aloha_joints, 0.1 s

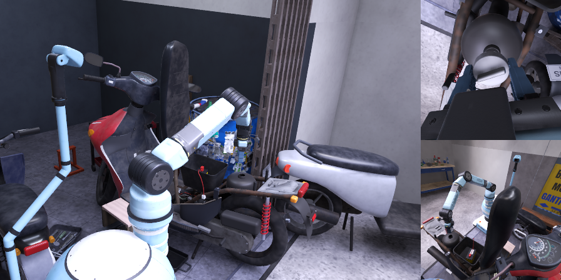R joints 5 61 29 71 -31 55 -105, 962 144 758, -1 0 -100, 73 69 -1, 54. Camera -631 -955 1674, 70 59 -39, 66 -74 7
[0.090, 1.071, 0.504, 1.242, -0.540, 0.966, -1.831, 0.58]

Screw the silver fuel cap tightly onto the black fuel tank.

[0.091, 1.080, 0.502, 1.235, -0.542, 0.964, -1.834, 0.47]
